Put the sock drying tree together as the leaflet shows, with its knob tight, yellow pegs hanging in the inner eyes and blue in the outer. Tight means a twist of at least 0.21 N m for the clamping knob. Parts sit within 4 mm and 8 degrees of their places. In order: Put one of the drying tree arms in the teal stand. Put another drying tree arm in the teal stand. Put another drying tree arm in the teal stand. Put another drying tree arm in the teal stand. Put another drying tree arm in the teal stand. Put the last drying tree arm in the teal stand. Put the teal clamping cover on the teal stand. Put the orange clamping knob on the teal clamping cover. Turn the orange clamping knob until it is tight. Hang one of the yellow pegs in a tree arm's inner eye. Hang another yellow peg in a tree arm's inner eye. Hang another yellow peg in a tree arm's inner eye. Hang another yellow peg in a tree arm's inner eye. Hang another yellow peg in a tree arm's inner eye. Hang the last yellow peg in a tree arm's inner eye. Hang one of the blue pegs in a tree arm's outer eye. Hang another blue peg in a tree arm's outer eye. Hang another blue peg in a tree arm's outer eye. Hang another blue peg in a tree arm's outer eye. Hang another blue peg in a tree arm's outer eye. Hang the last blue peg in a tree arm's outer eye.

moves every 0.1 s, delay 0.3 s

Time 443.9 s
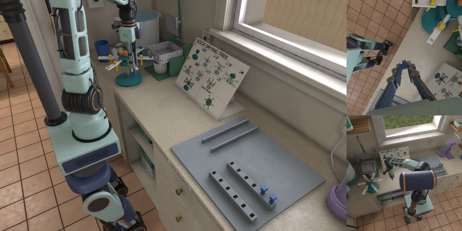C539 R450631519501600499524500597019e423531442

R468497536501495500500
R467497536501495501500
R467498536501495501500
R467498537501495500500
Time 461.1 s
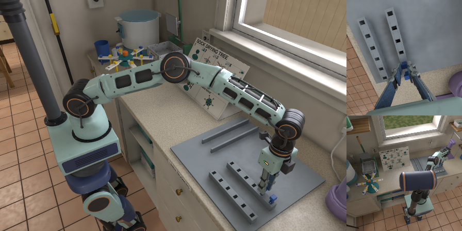C539 R577675372501600499587500550019e503585415

Re493492482
Re493494481
Re493495481
Re493496481
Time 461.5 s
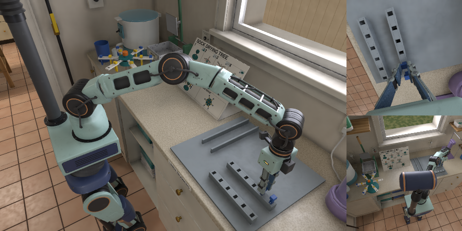C539 R577675372501600499587500550019e501583411

Re493498481
Re493499481
Re494500481
Re494502481
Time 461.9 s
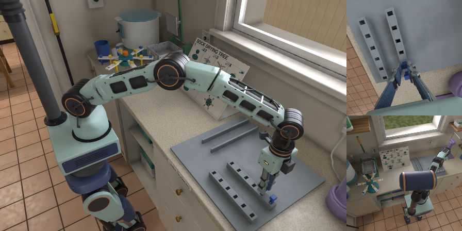C539 R577675372501600499587500550019e498581403

Re494504481
Re494505482
Re494506482
Re494507481
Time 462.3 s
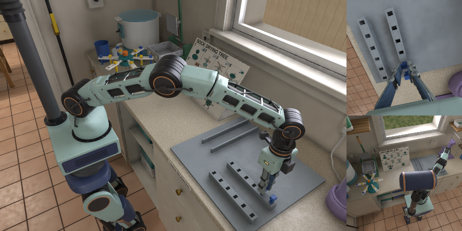C539 R577675372501600499587500550019e495581394

Re495508482
Re495510483
Re495512483
Re495514483
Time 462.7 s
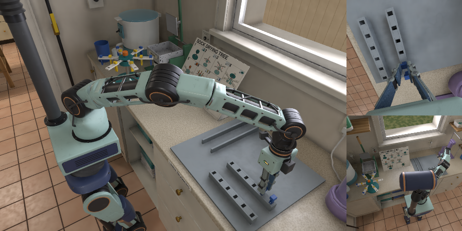C539 R577675372501600499587500550019e493584386

Re496515484
R500497500
R500492500e498501496
R500486501e498497500
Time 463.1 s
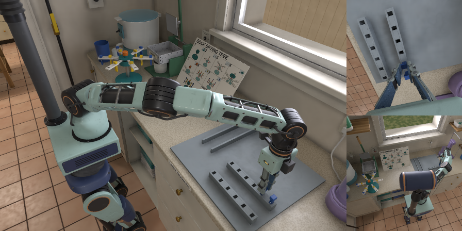C539 R577675372501600499587500550019e491589379

R500483500
R500477500
R500472500
R500468500
